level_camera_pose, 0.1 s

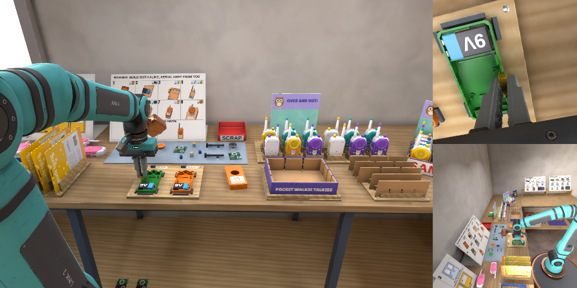R -252 488 798, 0 100 -2, -100 0 4, 8. Base. Camera 523, -1 43 90, 100 2 0
R437622449500600498400500504008 B500500500

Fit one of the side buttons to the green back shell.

R436622449499600498400499504000
